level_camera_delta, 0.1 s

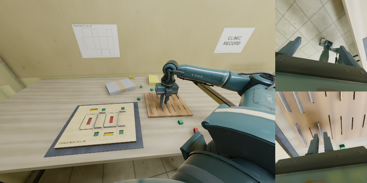R 153 359 410, 1 100 0, 100 -1 5, 15. L -491 296 -23, 0 100 0, 62 0 78, 110. Base. Head -34 35. Camera 423, 0 57 82, 100 0 0

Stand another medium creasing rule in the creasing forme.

R500505500500500500500 L500500500 B500500500
